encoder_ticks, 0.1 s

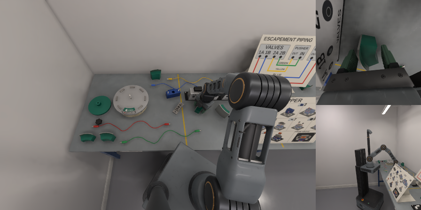R joints -26 45 102 0 34 46, 474 198 31, -1 -1 -100, -34 -94 1, 62. Torso joints 573. Base. Head 35 60. Camera -5 205 734, 41 29 -87, 57 -82 0
1756,2562,3207,2046,2431,2570,62,573,0,0,2048,2447,2731

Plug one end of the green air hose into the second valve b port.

1756,2562,3206,2046,2432,2570,22,573,0,0,2048,2447,2731
